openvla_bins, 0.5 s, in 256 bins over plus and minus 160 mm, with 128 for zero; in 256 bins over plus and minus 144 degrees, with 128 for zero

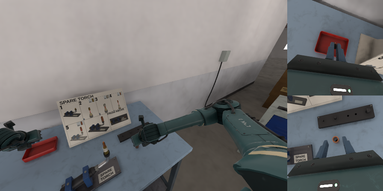R -36 251 557, -33 48 81, 83 -26 49, 46. L -604 253 532, -37 44 82, 80 -29 52, 8. Base. Camera 573, 0 -89 -46

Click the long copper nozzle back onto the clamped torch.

120 157 158 128 128 128 106 128 128 128 128 128 128 13 128 128 128
